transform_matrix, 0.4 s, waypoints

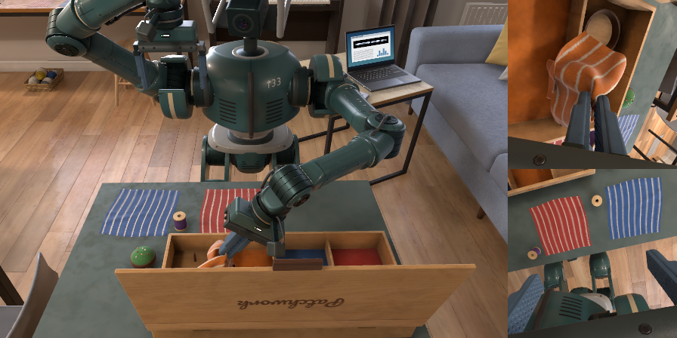R 312 -163 392, 0 0 -100, 0 -100 0, 110. L 552 -52 135, 0 -57 -82, 0 -82 57, 7. Base. Camera 1060 -9 746, -79 1 -62, 2 100 0
right matrix: 1.000 -0.001 0.000 0.312 -0.001 -1.000 0.002 -0.163 0.000 -0.002 -1.000 0.392; gripper: 0.110
left matrix: 1.000 -0.004 0.001 0.552 -0.003 -0.824 -0.566 -0.052 0.003 0.566 -0.824 0.135; gripper: 0.007
base: 0.000 0.000 0.000

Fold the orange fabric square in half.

right matrix: 1.000 -0.001 -0.001 0.312 -0.001 -1.000 0.002 -0.163 -0.001 -0.002 -1.000 0.392
left matrix: 1.000 -0.004 0.000 0.552 -0.003 -0.796 -0.605 -0.042 0.002 0.605 -0.796 0.105; gripper: 0.006
base: -0.001 0.000 0.000
